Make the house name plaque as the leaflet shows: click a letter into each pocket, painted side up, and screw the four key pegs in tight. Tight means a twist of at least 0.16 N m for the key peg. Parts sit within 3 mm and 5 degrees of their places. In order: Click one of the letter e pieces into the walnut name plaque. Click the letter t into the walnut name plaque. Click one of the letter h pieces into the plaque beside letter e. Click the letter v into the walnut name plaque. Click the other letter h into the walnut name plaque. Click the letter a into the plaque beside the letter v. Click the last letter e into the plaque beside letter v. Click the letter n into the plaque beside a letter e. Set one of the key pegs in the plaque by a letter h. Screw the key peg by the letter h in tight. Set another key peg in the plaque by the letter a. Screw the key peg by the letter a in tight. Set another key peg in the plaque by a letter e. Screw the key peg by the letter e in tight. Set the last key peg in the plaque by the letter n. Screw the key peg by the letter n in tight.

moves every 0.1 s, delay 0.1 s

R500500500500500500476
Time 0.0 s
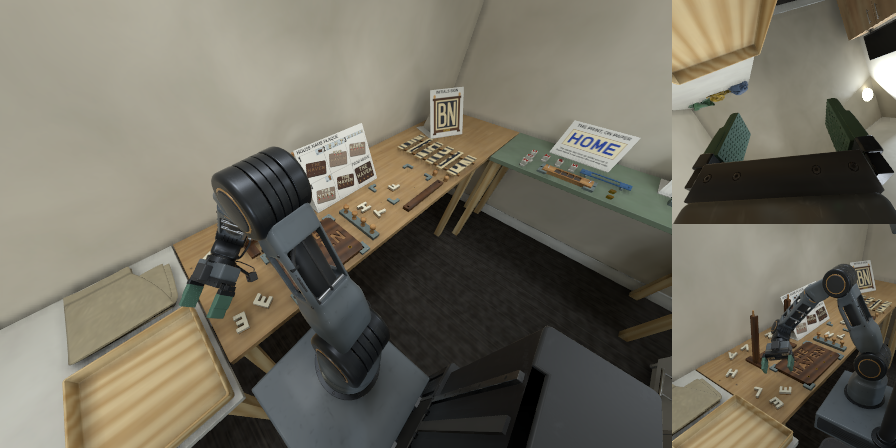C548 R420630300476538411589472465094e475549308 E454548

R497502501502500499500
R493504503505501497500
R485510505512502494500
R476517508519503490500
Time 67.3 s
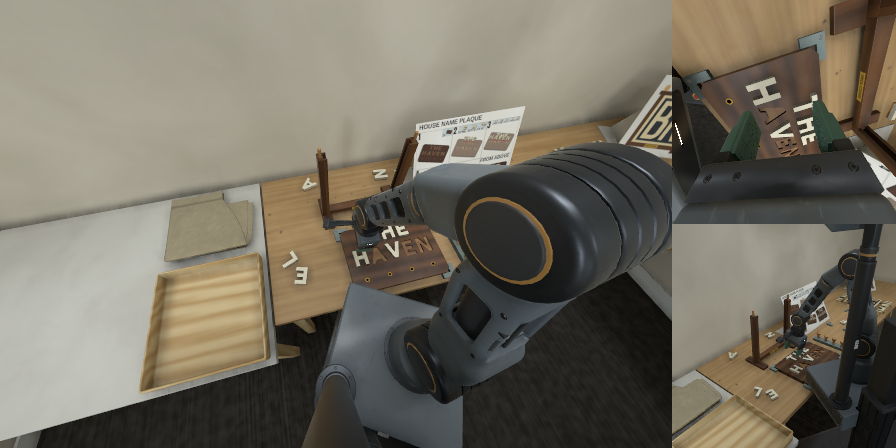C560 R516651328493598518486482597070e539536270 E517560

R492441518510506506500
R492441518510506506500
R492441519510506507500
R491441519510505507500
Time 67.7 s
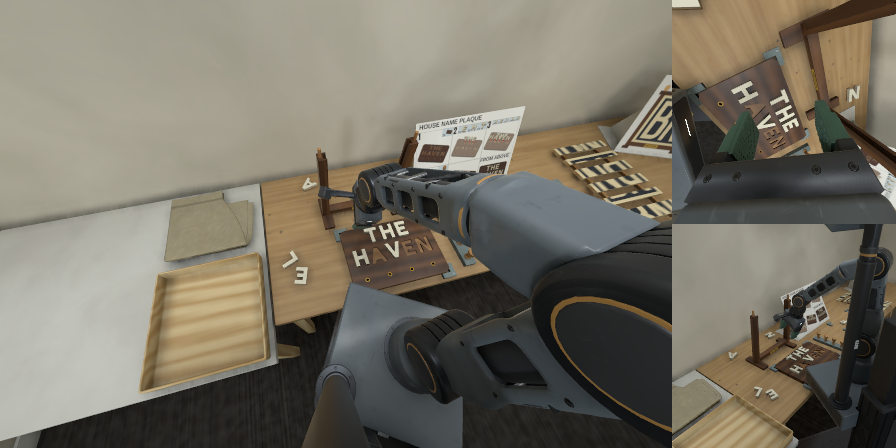C560 R513626335487594533497466594070e546534252 E517560

R491442518510505507500
R492446516509505507500
R494453514508504506500
R496467511506503504500
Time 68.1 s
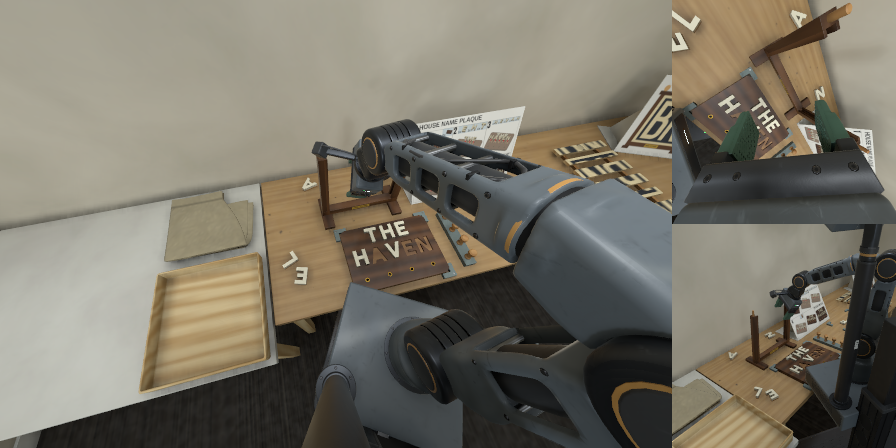C560 R509601342480586547508454588070e550534244 E517560

R497479507504502503500
R498490503
hold
hold
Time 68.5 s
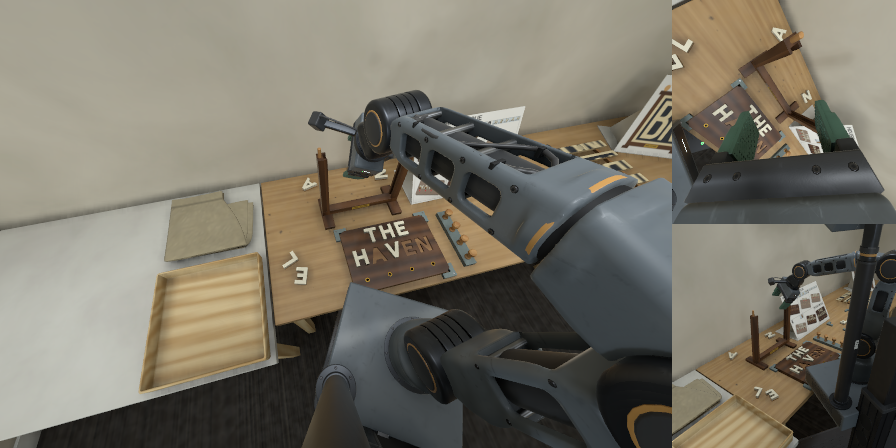C560 R508590345478582553513449585070e550534242 E517560

hold
B503500502
B512500509
B525500518
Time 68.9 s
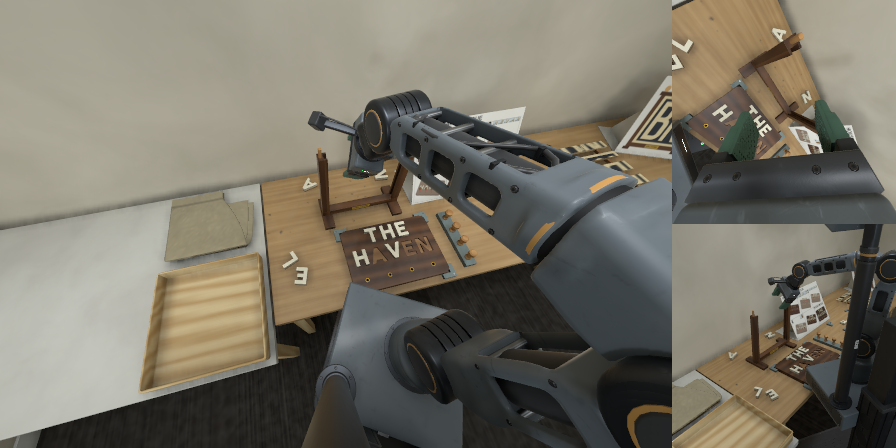C560 R508590345478582553513449585070e551534243 E517560

B538501527
B548501533
B556502540
B561502543
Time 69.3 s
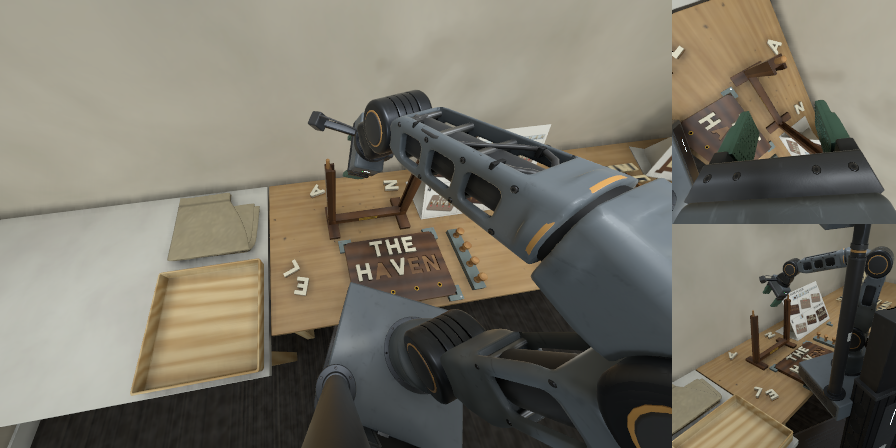C560 R508590345478582553513449585070e550534242 E517560

B564502546
R499500500 B563502545
B558502544
B551502538
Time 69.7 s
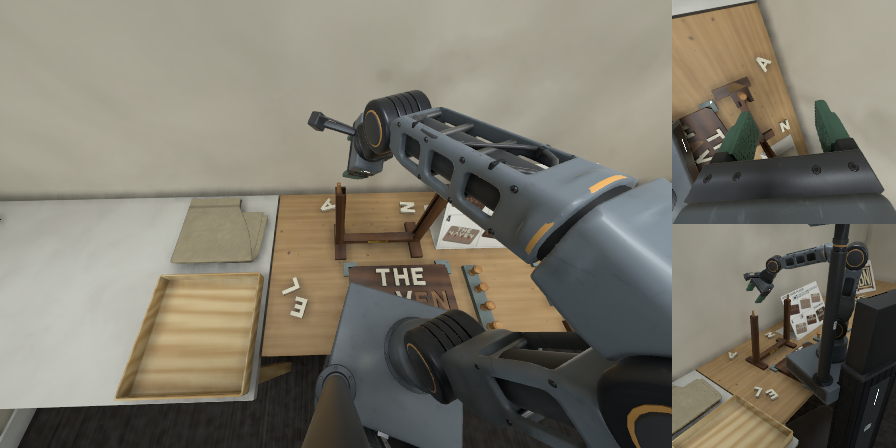C560 R507591345478582553513449585070e549534238 E516560

B542501531
B531501521
R500500499 B518500512
R501499499
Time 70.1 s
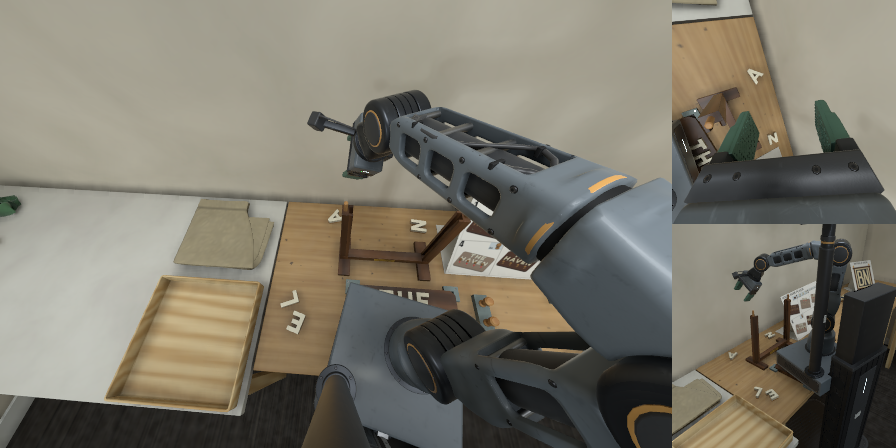C560 R507591345478582553513449585070e550534242 E517560

hold
hold
hold
R499506502498502501500 B500500500
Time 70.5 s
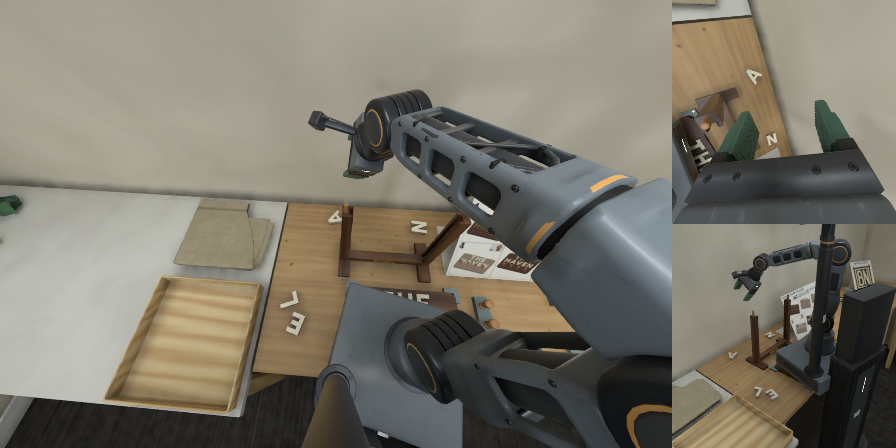C560 R508590345478582553513449585070e550534242 E517560

R498514503496504501500
R496527506494507502500
R495539508491510503500
R493550510488513503500
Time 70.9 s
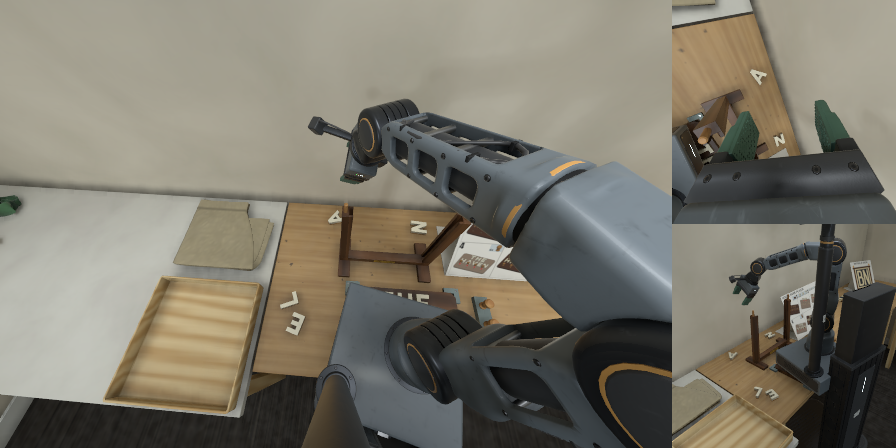C560 R506599347480585549521455587070e549534246 E517560

R492556511486514503500
R492559512486516503500
R492559512487517502500
R492558511487516501500
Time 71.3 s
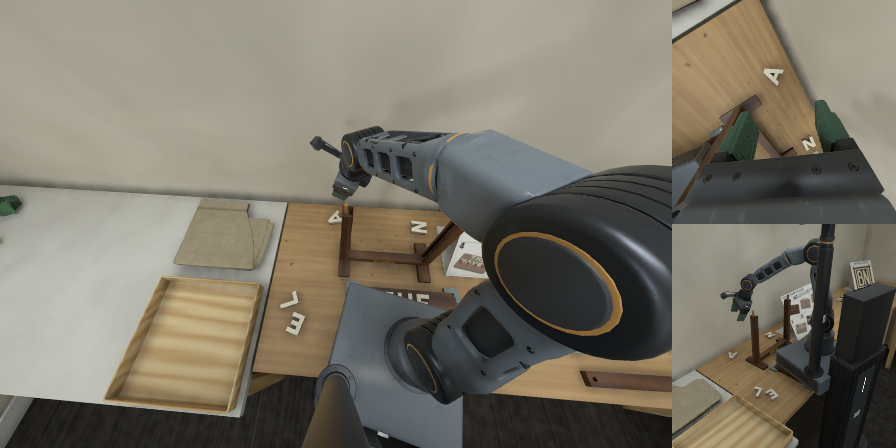C560 R503623352485593534542474587070e541535265 E517560

R492558511487516501500
R493558511488517500500
R493558511488518499500
R493558511489518499500
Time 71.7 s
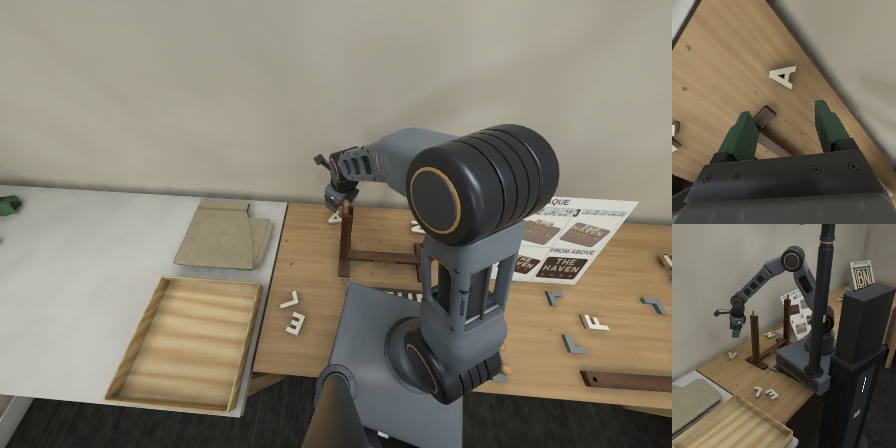C560 R500648357492598519563490577070e532544286 E517560

R493556510489517498500
R494552509490516497500
R495544507492513497500
R497531504495509498500
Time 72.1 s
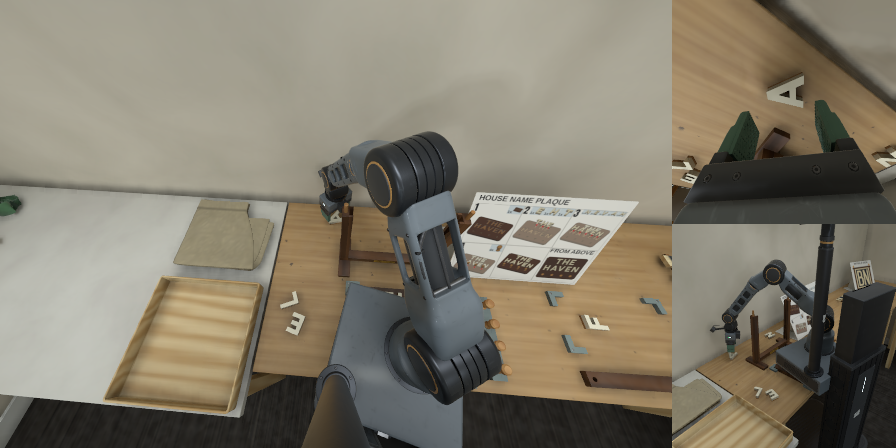C560 R497672361499600504580499560070e523560304 E517560

R499519502497506499500
R500508501499503500500
R500503500
hold
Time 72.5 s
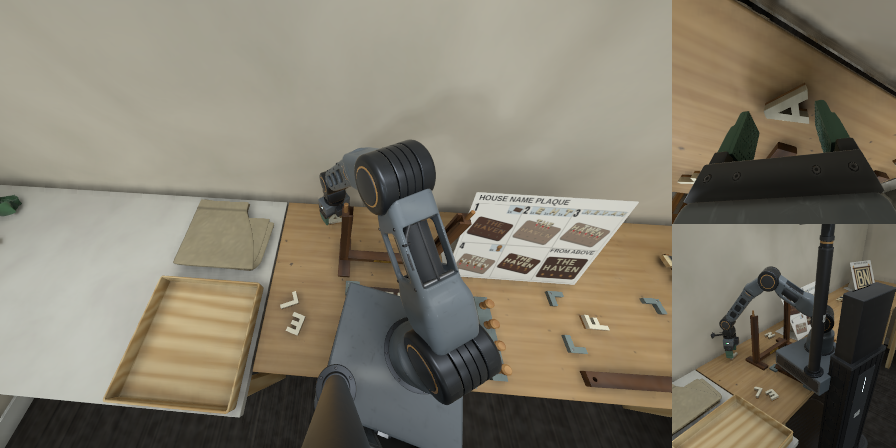C560 R496679362500600500585500553070e521568310 E517560

hold
R501504501
R502509502
R502511502500501500500
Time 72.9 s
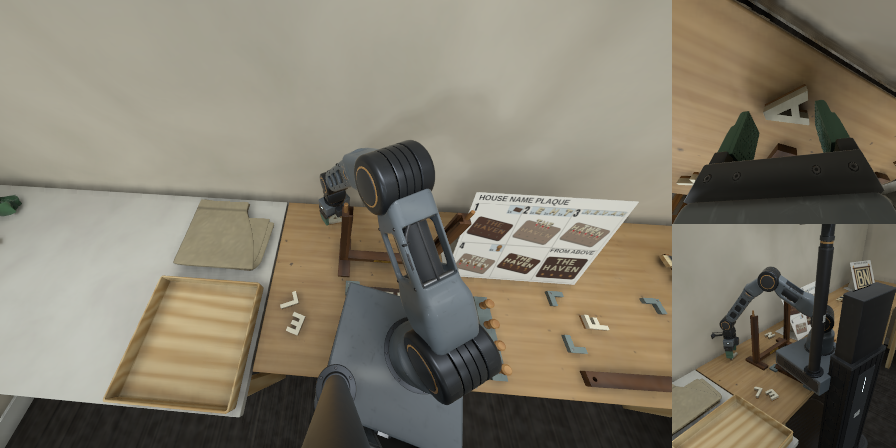C560 R496681363500600500584500554070e520569311 E517560

R501509501
R500507500
R500505499
R500503499
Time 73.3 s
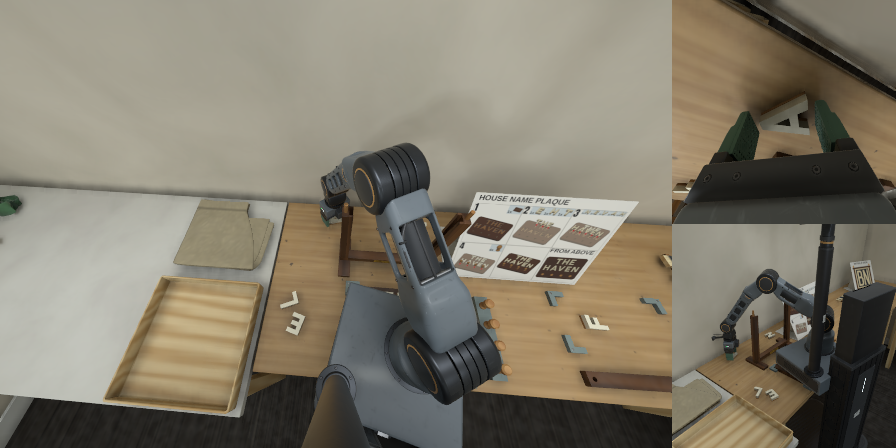C560 R497684363500600500585500553070e520571312 E517560

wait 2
R500500500500500500460
R500500500500500500460
R500500501500500500460
hold
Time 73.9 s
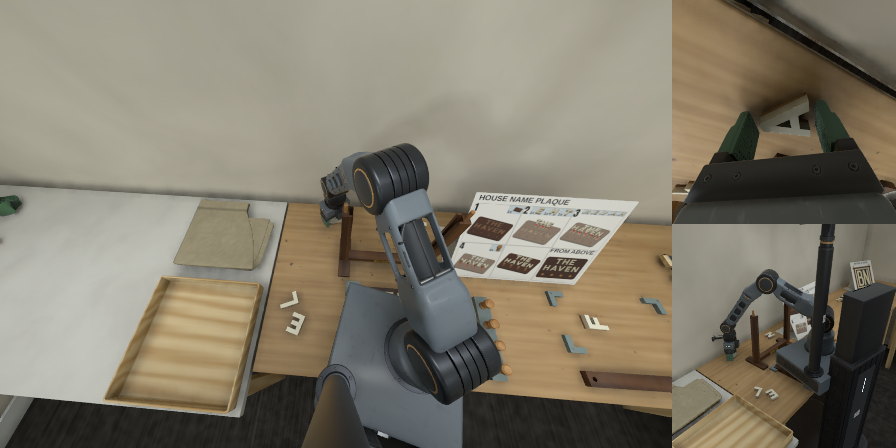C560 R497685363500600500585500553070e520571312 E517560

R501500500500500500460
R501500500500500500460
R500499500500500500490
R500495500500500500490
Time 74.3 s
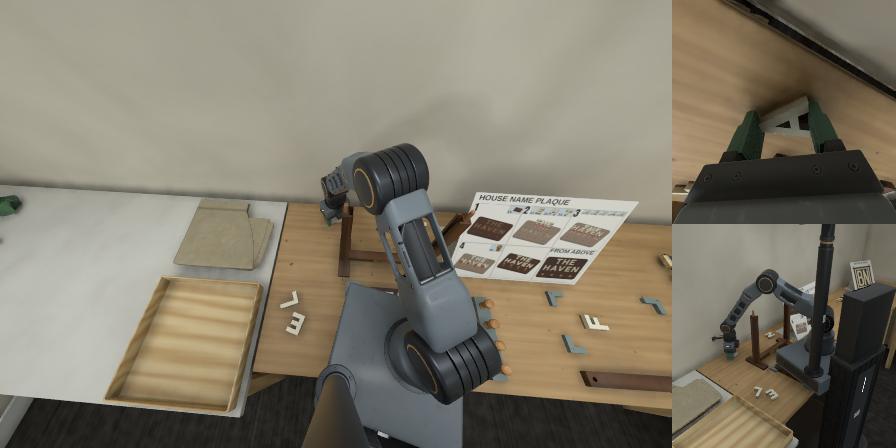C560 R497685363500600500585500553055e520571312 E517560

R500491500500500500490
R500486500
R500483500
R500488500
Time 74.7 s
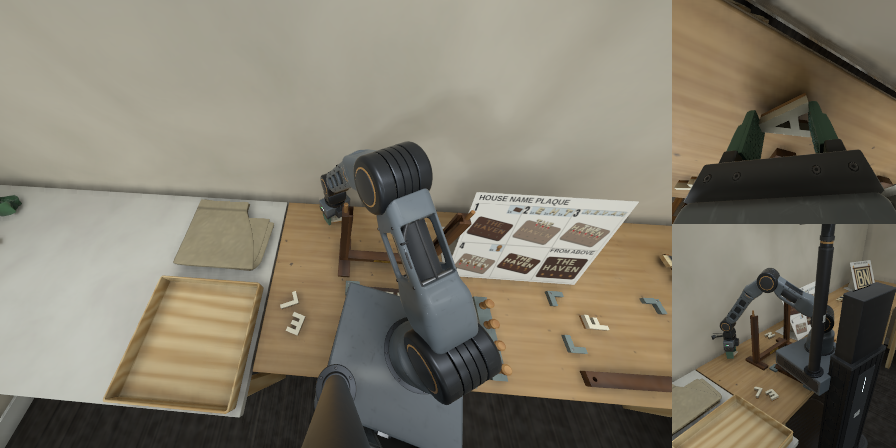C560 R497680363500600500585500553055e521568310 E517560

hold
R500500500
hold
hold
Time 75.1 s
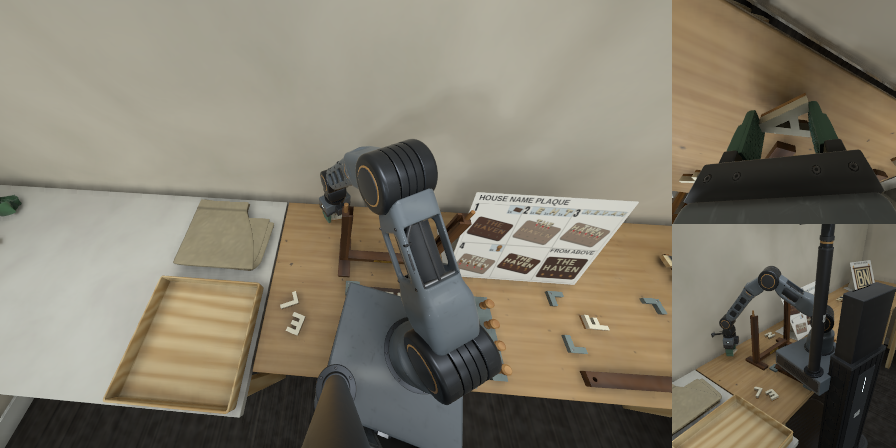C560 R497678363500600500585500553055e521567310 E517560

hold
R501495500501502501500
R502488501502506501500
R506477504504511502500
R511467506505516503500
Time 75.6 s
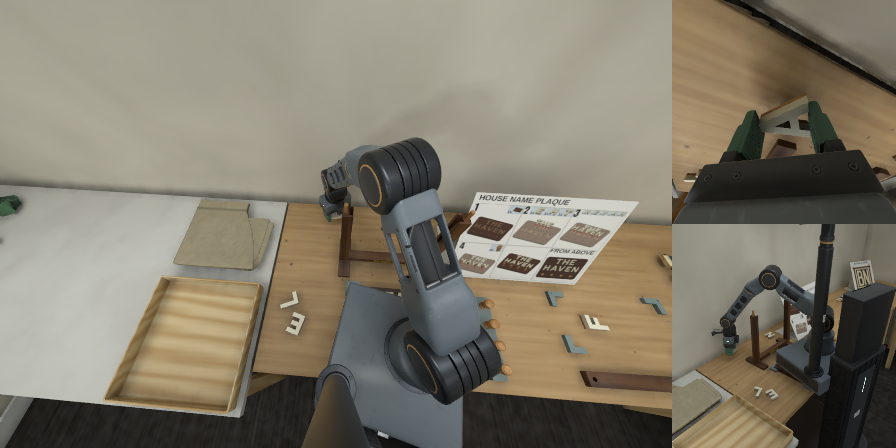C560 R497676363499600502587500549055e522565309 E517560

R517457508507522504500
R522450509508526505500
R526447507508528506500
R528447505508528507500
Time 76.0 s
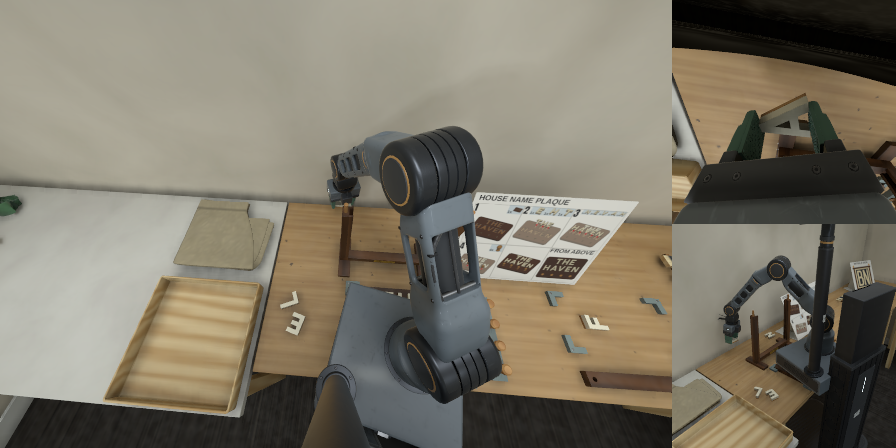C560 R504658366495599512598502521055e529554300 E517560

R528447503509528507500
R528447500509528508500
R528447496508528509500
R528447493508527509500
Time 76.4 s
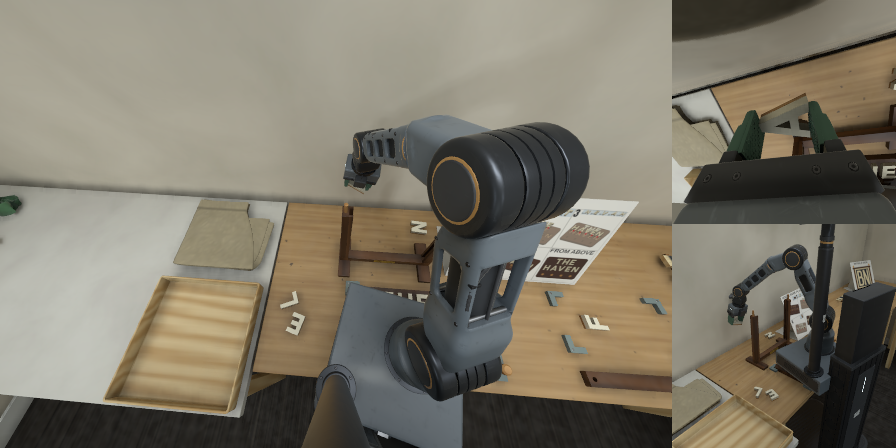C560 R516635367492596528597514480055e538542285 E517560

R527447490508527509500
R526448487508526510500
R525449483509526511500
R523451481509525512500
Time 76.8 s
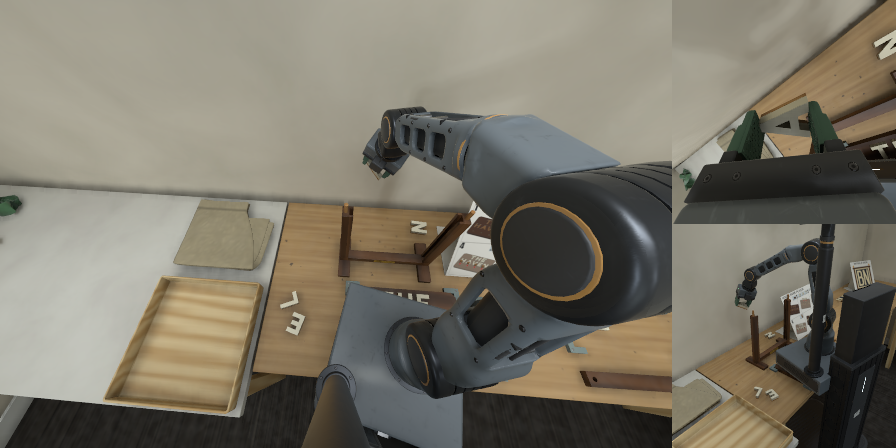C560 R529610362493589545575535443055e546534259 E517560

R518458481507521511500
R514466483505517509500
R509477488504512506500
R505487492503507504500
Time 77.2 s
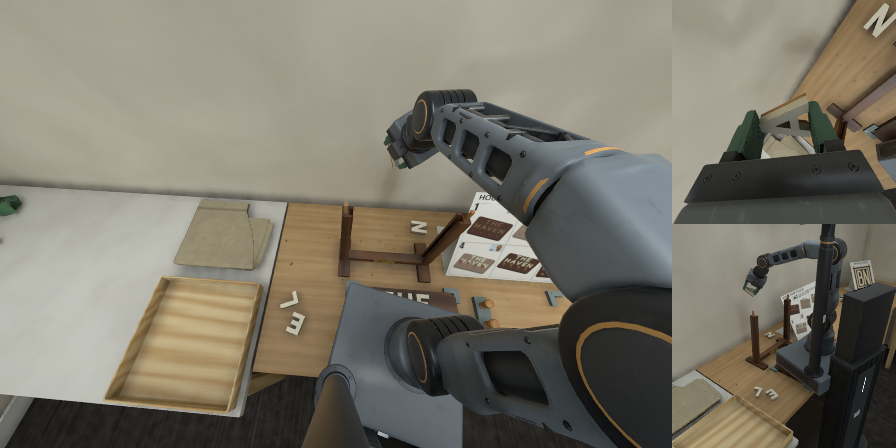C560 R537593354494583556549551429055e548534243 E517560

R502494496
R501498499
hold
hold
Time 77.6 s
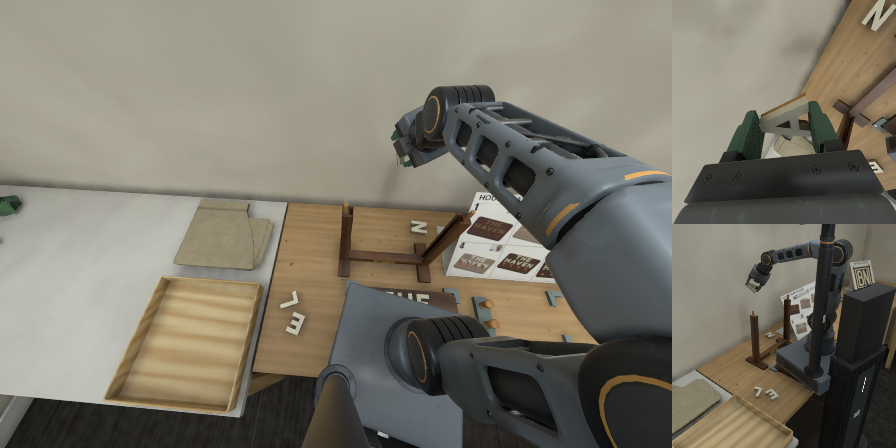C560 R538590353494582557545553428055e548534241 E517560

hold
B493500500
B481500500
B468500500
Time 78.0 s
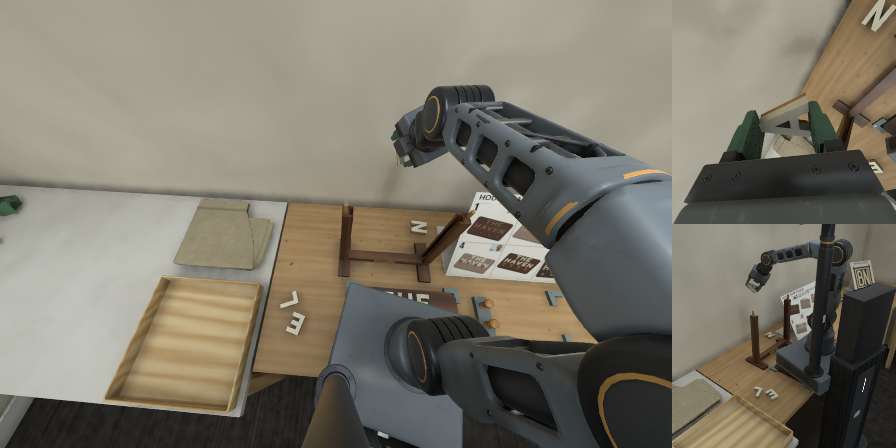C560 R537591352494582557545553428055e547534241 E517560

B457500500
B448500500
B441500500
B437500500
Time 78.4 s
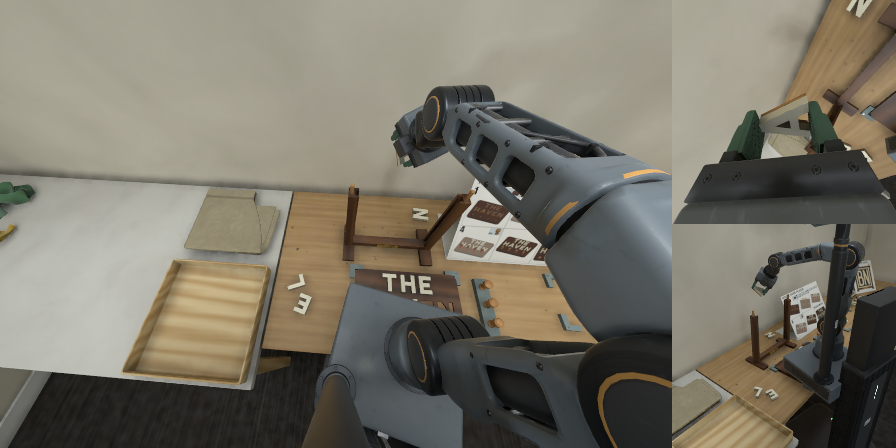C560 R537591353494582557545553428055e547534238 E517560

B437500500
B440500500
B445500500
B453500500
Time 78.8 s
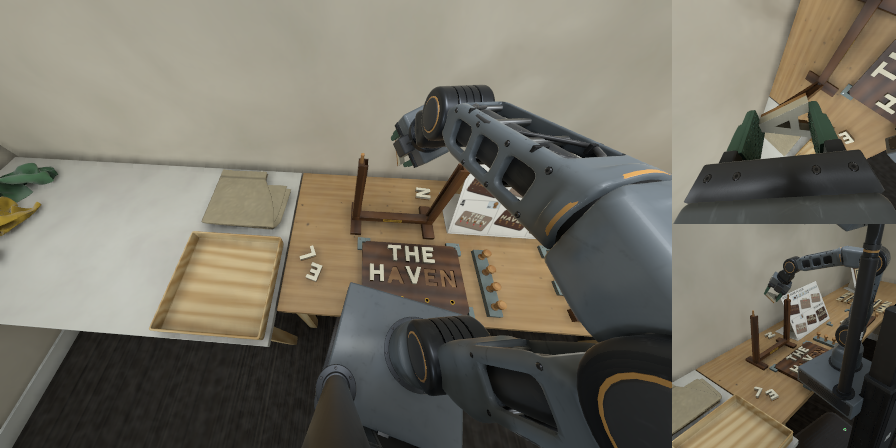C560 R538590353494582557545553428055e547534239 E517560

B464500500
B476500500
B489500500
hold
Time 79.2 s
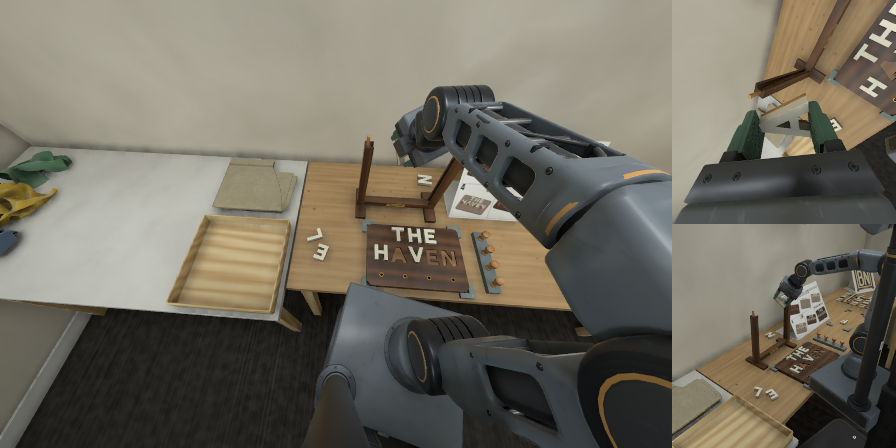C560 R538590353495582557545553428055e548534242 E517560

hold
hold
hold
R501506498499501500500
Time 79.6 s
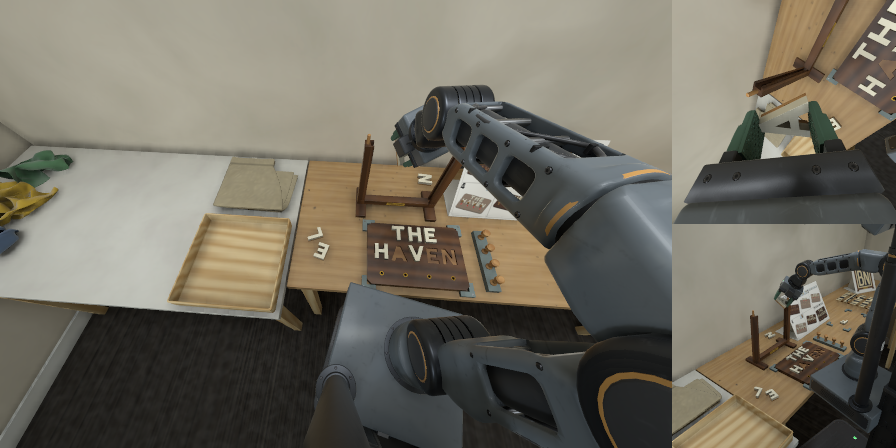C560 R537591353494582557545553428055e548534241 E517560

R503514496497502501500
R506526492494504501500
R508538488492506502500
R510548484490508502500
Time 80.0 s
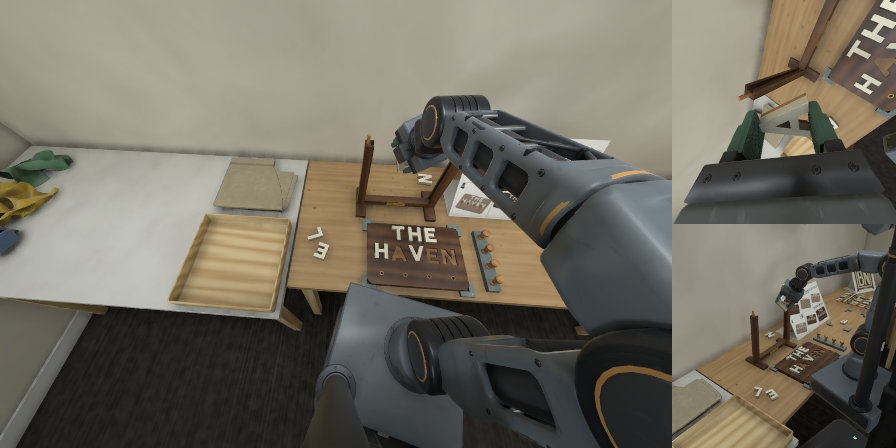C560 R539597351495584554542550425055e547534242 E517560

R511554482489510502500
R512557481488510503500
R512558481488510503500
R512557481488510502500
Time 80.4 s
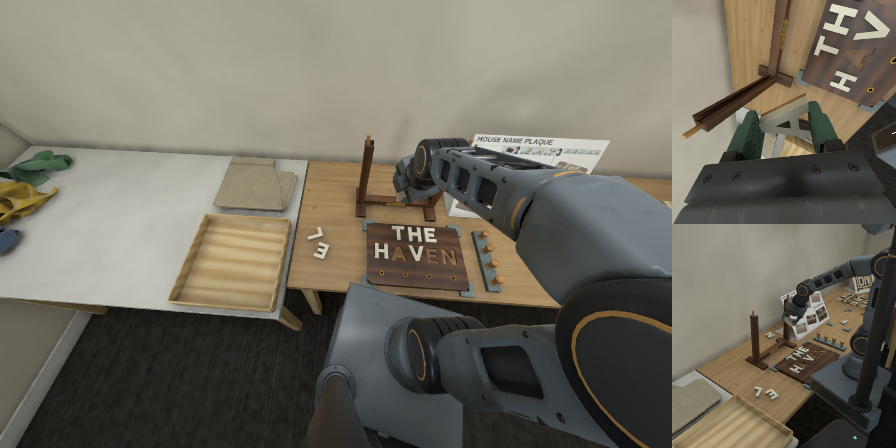C560 R543619344498592540530539413055e547534249 E517560

R511557481488510501500
R511557481488511502500
R511556482489511502500
R511556482489511501500
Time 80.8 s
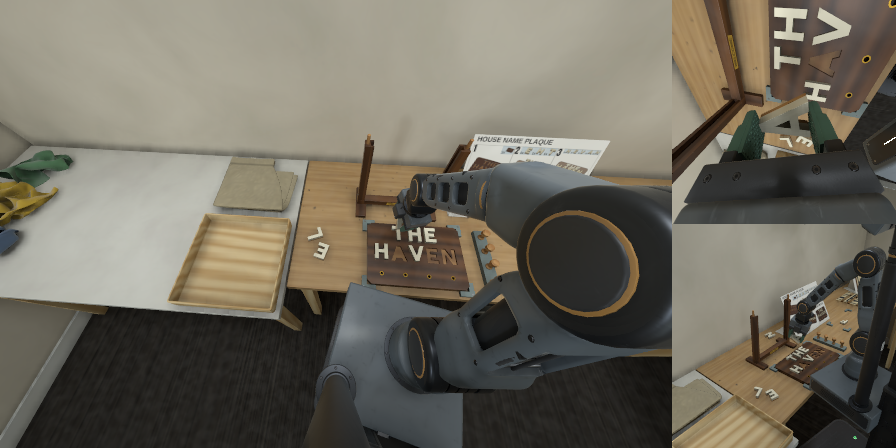C560 R549647335500598521512521403055e548536271 E517560

R510556483488510501500
R508551485489509501500
R506543489492508501500
R504530493495506501500
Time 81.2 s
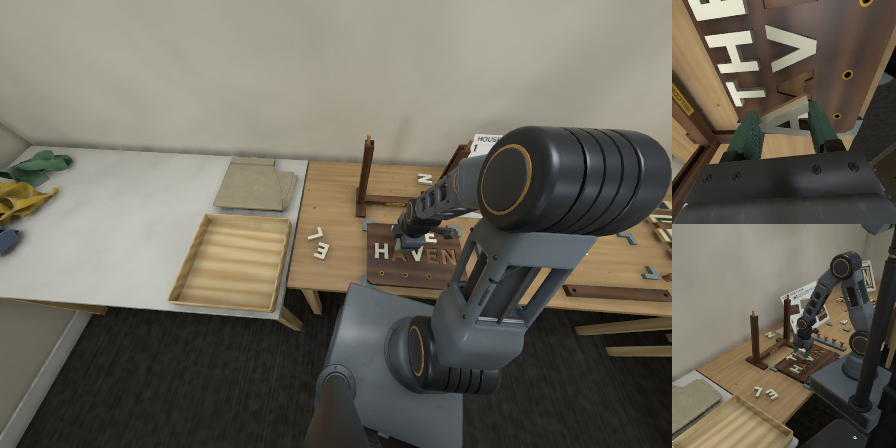C560 R552668329501600506499506400055e550543287 E517560

R502518496496503501500
R501508498498501500500
hold
hold
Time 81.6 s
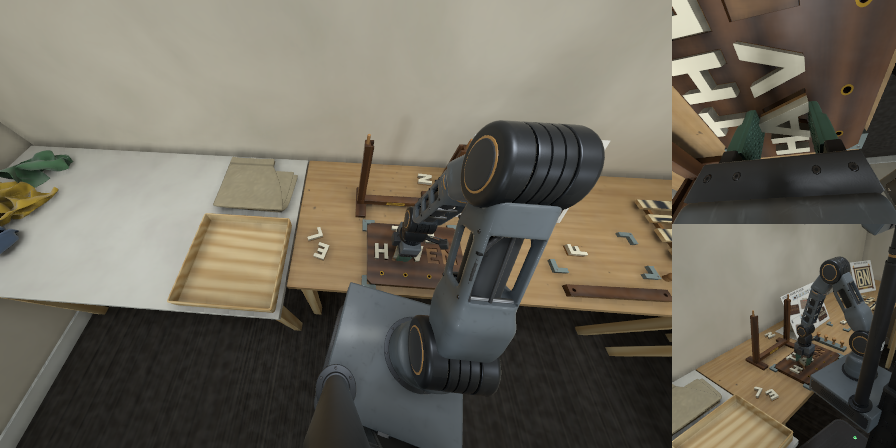C560 R554678327500600500493500400055e551549297 E517560

R500502500
R500505499501501500500
R500505499
R500505499
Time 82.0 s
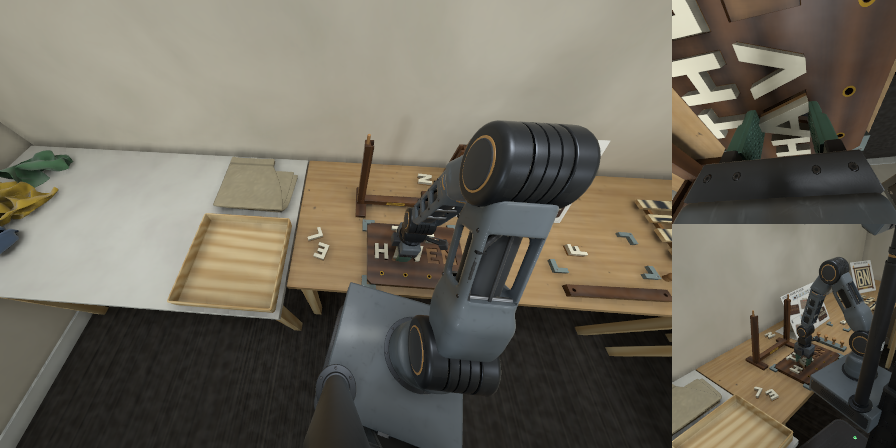C560 R554679327500600501493501400055e551550298 E517560

R500505500
R500505500
R500505500
R500505500
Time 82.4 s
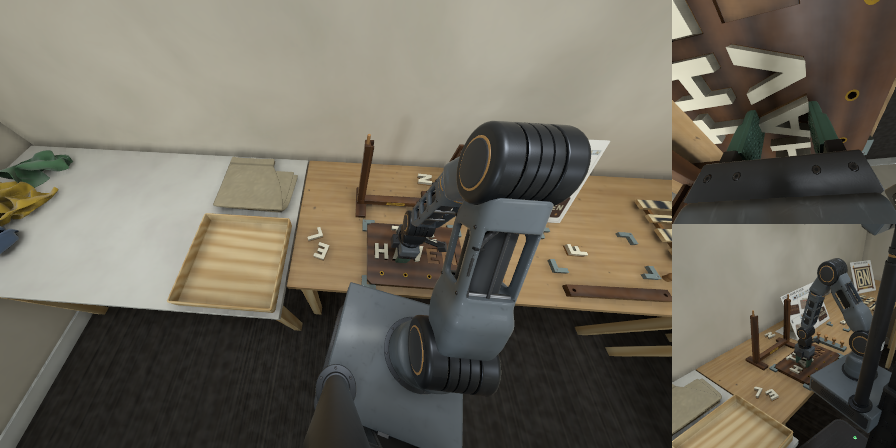C560 R554681327500600501492501400055e552551300 E517560

R500504500
hold
R500502500
R500499500
hold
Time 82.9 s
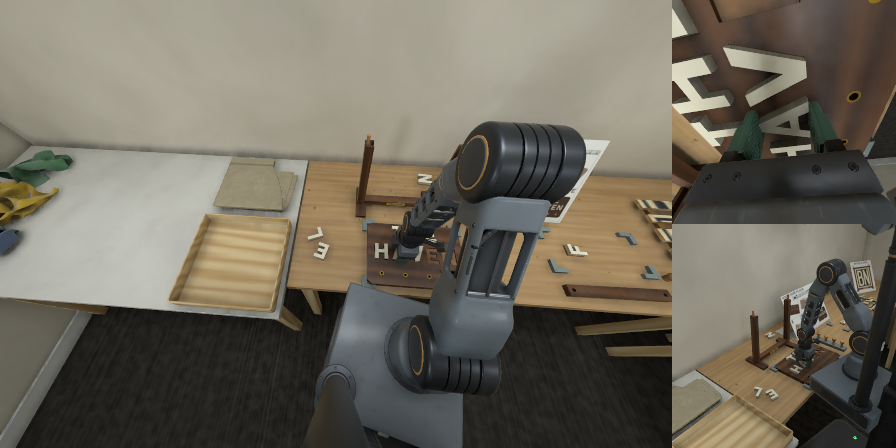C560 R554682327500600500492500400055e552551300 E517560

hold
R500500500
R500501500500500500514
R500501500500500500508
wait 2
R500500500
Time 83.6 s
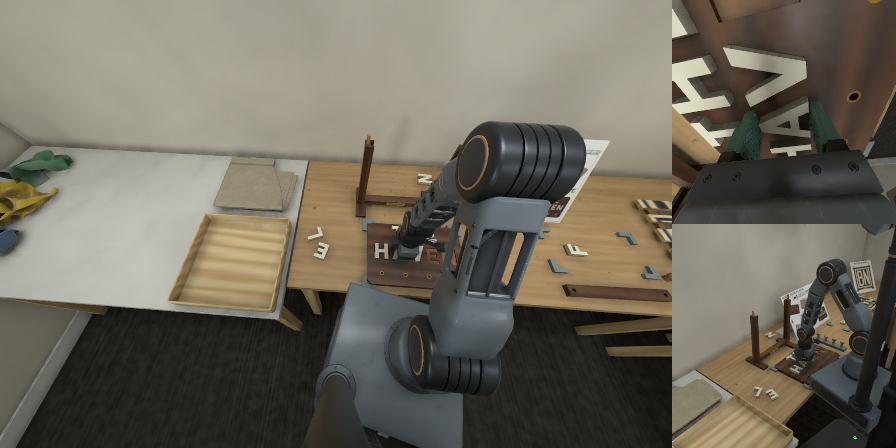C560 R554682327500600500492500400067e552552300 E517560

R500494500
R500486502502500500500
R498478506510501499500
R495474512517502499507
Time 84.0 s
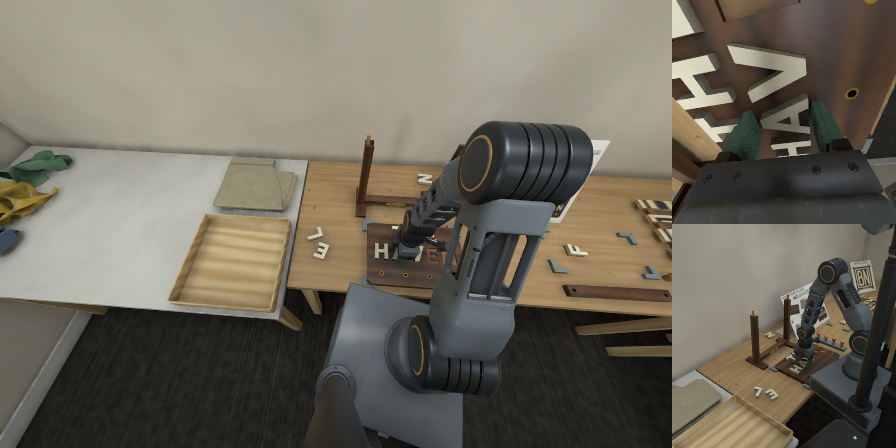C560 R553678327500600503492503400063e551548295 E517560

R488475521521503500500
R482479530523503501500
R474482535522503504500
R465485537520503507500
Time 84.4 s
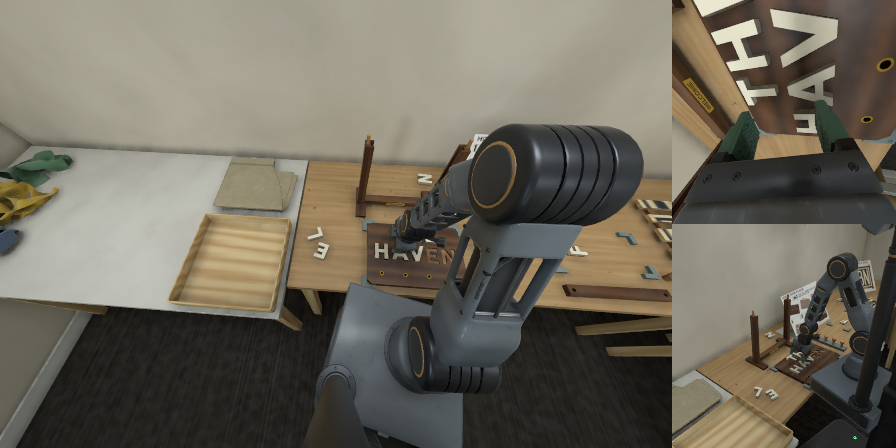C560 R549669335501595530489530405070e548543288 E517560

R455488536516503509500
R448492531512503510500
R443496521506502511500
R440500510501502512500
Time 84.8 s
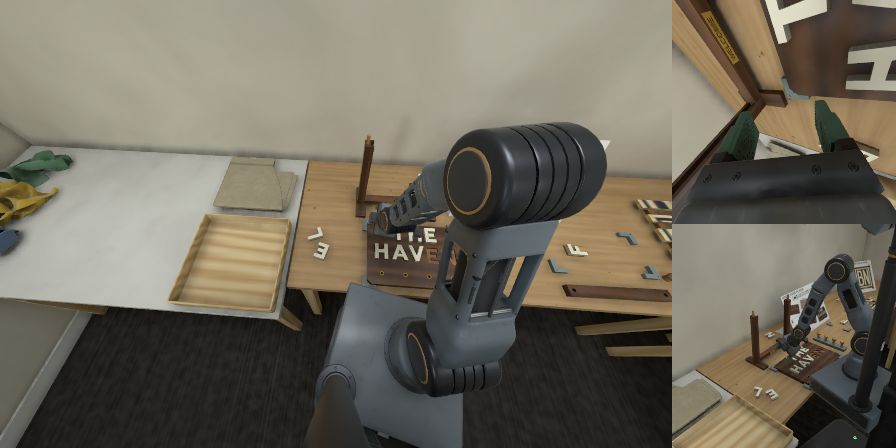C560 R531663350492585552480550416070e541544289 E517560

R439503498496501511500
R442506486491501510500
R448509477487502506500
R455513471483502502500
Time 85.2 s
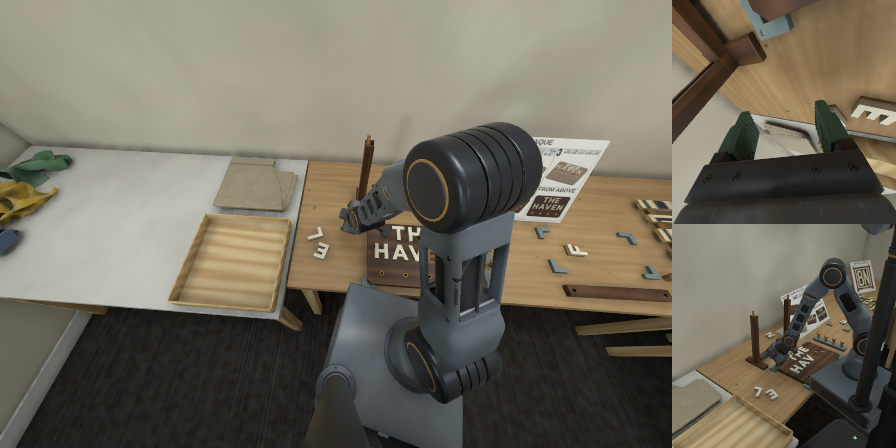C560 R503665349479586547469540414070e528547290 E517560

R461516467480502498500
R469519466478503494500
R477522469477503489500
R485524475479503487500
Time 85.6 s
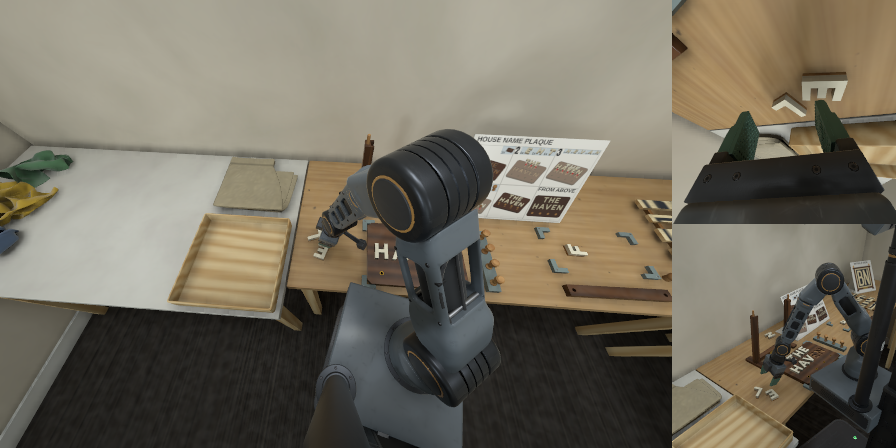C560 R488672335486597521466515407070e518551291 E517560

R493520485484502490500
R499513493490501494500
R501506498495500497500
R500502500498500499500
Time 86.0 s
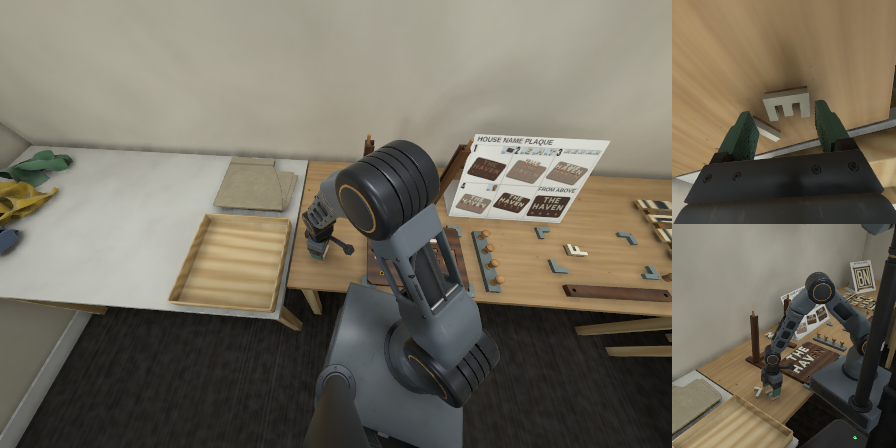C560 R486679330499600501465501406070e513557295 E517560

R500500500
hold
R500500499
R499505498
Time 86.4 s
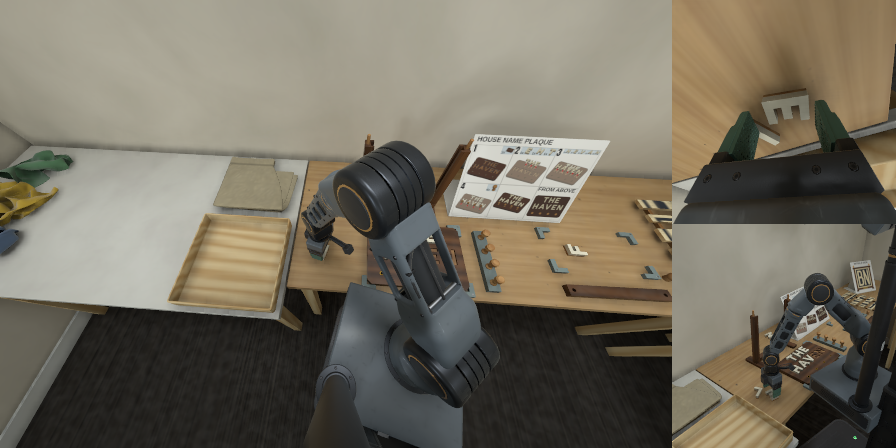C560 R485679330500600500465500406070e513557295 E517560

R498510498
R498511499
R499509500
R500507499500501500500
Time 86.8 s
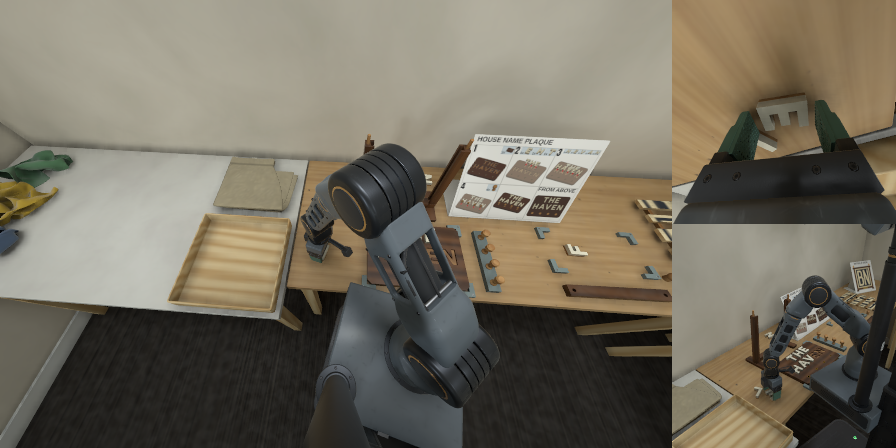C560 R485683329500600500465500406070e511560297 E517560

R500505500
R500503500
R501501500
hold
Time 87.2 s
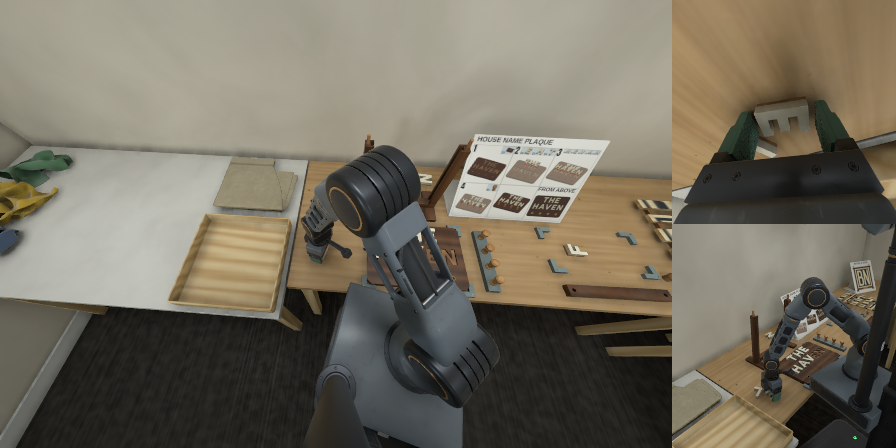C560 R485685329500600500464500407070e510561298 E517560

R500500500500500500460
R500500500500500500460
R500500500500500500460
hold
R500500500500500500460
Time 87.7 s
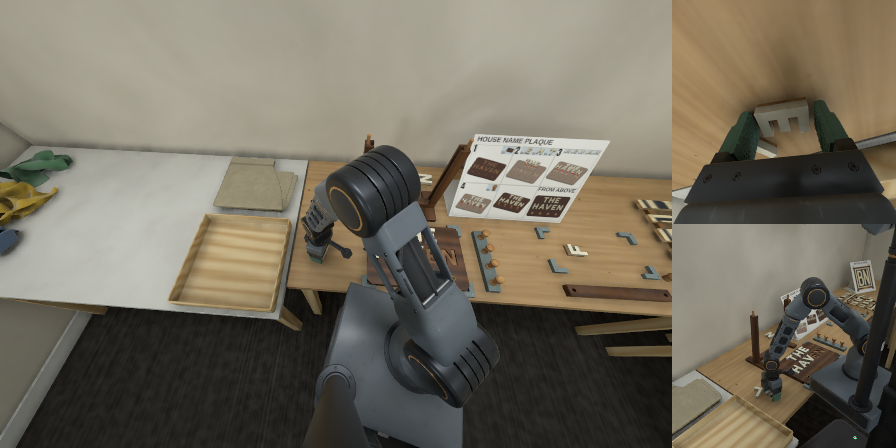C560 R485685329500600500464500407059e510561298 E517560

R500500500500500500460
R500499500500500500490
R500495500500500500490
R500491500500500500490
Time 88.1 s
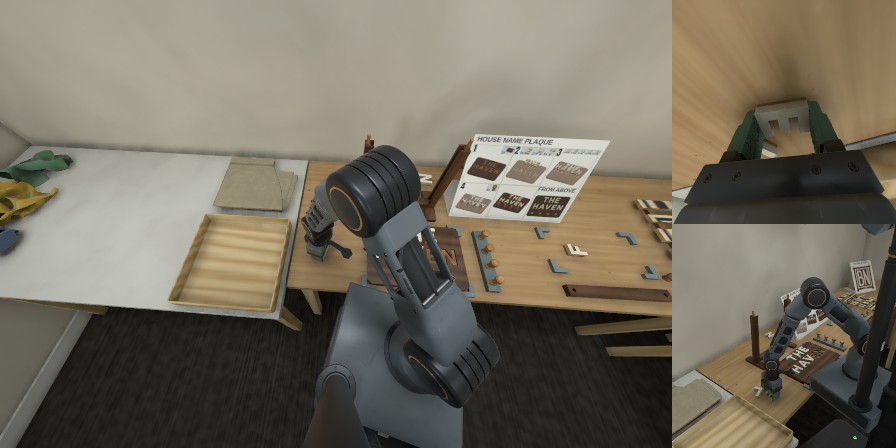C560 R485684329500600500464500407055e511560297 E517560

R500486500
R500483500
R500488500
hold
